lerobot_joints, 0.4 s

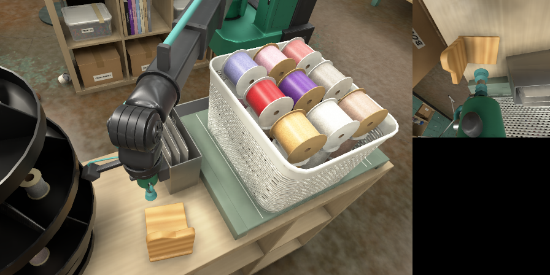R joints -49 94 177 177 6 -90 50, 586 653 923, -3 11 -99, -2 -99 -11, 40. Torso joints 555. Camera 654 918 1450, -36 -53 -77, -89 45 10
{"j1.pos": -49.3, "j2.pos": 94.1, "j3.pos": 177.0, "j4.pos": 177.0, "j5.pos": 5.7, "j6.pos": -90.4, "j7.pos": 50.4, "grip.pos": 100, "t1.pos": 555.0}

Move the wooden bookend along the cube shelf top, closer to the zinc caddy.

{"done": true}
